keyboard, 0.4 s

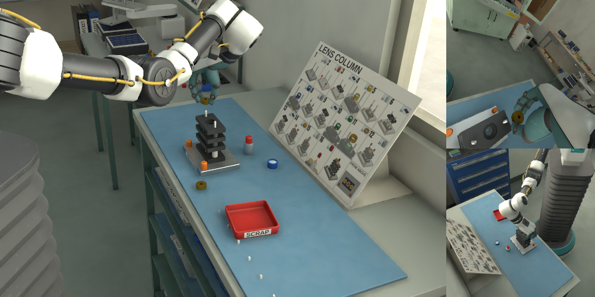R -42 555 1201, 0 100 0, -84 0 54, 20, tips 14 28 124, 24 62 125, 6 64 125, -10 43 56, -22 42 51. Base. Camera 1593, 1 51 86, 100 -1 0

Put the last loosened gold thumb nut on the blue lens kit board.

> a13 f14 w38 e16 x14 thumb 1 -1 0 index 0 1 0 middle 0 1 0
